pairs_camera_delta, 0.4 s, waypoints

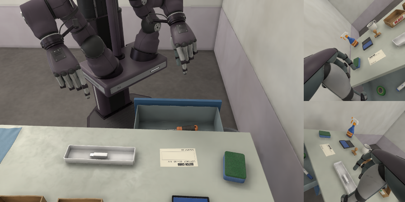R -222 -41 754, 17 72 67, 52 51 -69, 47, tips 15 -2 141, 15 84 141, 6 35 79, -9 32 69, -22 32 62. L 108 -124 848, 18 83 52, -16 -50 85, 42, tips 15 -1 140, 15 -81 140, 6 -35 79, -9 -32 69, -22 -32 62. Camera 1472, -1 -76 -65

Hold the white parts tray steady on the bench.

R: position x=-24 y=+52 z=+7 rotation rx=+2.9 ry=+12.2 rz=+0.1 grip=+7 thumb thumb_x=+0 thumb_y=-4 thumb_z=-1 index index_x=+0 index_y=+6 index_z=+0 middle middle_x=+0 middle_y=+0 middle_z=+1 ring ring_x=+0 ring_y=+0 ring_z=+1 little little_x=+0 little_y=+0 little_z=+1 | L: position x=-68 y=+54 z=-19 rotation rx=-4.1 ry=+25.9 rz=+9.9 grip=+7 thumb thumb_x=+0 thumb_y=+4 thumb_z=-1 index index_x=+0 index_y=-6 index_z=+0 middle middle_x=+0 middle_y=+0 middle_z=+1 ring ring_x=+0 ring_y=+0 ring_z=+1 little little_x=+0 little_y=+0 little_z=+1
